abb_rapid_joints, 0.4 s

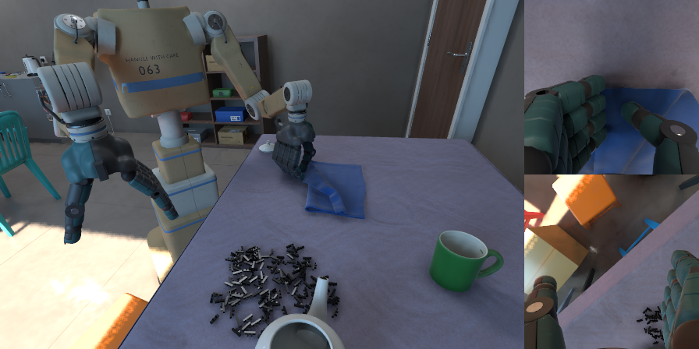R joints 52 18 68 20 -116 -81, 646 -262 154, 0 0 -100, 0 100 0, 156, tips 0 -96 181, 43 93 184, 14 93 184, -14 93 184, -43 93 184. L joints 24 18 93 21 -113 -76, 518 299 29, 1 -2 -100, -9 100 -2, 21, tips 0 28 180, 43 -19 184, 14 -19 184, -14 -19 184, -43 -19 184. Torso joints 485. Camera 1206 -224 490, -77 42 -49, 51 86 -7
T_ROB_R: MoveAbsJ [51.9,17.7,67.6,19.5,-116.3,-80.8], vmax, fine, tool0;
T_ROB_R: g_MoveTo 156.4;
T_ROB_R: Set_thumb [0.0,-95.8,180.6];
T_ROB_R: Set_index [42.7,92.9,183.7];
T_ROB_R: Set_middle [14.2,92.9,183.7];
T_ROB_R: Set_ring [-14.2,92.9,183.7];
T_ROB_R: Set_little [-42.7,92.9,183.7];
T_ROB_L: MoveAbsJ [24.3,18.2,92.6,21.0,-113.3,-76.2], vmax, fine, tool0;
T_ROB_L: g_MoveTo 21.4;
T_ROB_L: Set_thumb [0.0,27.7,180.0];
T_ROB_L: Set_index [42.7,-19.4,183.7];
T_ROB_L: Set_middle [14.2,-19.4,183.7];
T_ROB_L: Set_ring [-14.2,-19.4,183.7];
T_ROB_L: Set_little [-42.7,-19.4,183.7];
Set_torso [485.1];

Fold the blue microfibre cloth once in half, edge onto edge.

T_ROB_R: MoveAbsJ [51.9,17.7,67.6,19.6,-116.4,-80.8], vmax, fine, tool0;
T_ROB_L: MoveAbsJ [24.0,18.4,92.5,21.7,-112.7,-76.1], vmax, fine, tool0;
T_ROB_L: g_MoveTo 15.4;
T_ROB_L: Set_thumb [0.0,28.9,180.1];
T_ROB_L: Set_index [42.7,-11.6,183.7];
T_ROB_L: Set_middle [14.2,-11.6,183.7];
T_ROB_L: Set_ring [-14.2,-11.6,183.7];
T_ROB_L: Set_little [-42.7,-11.6,183.7];
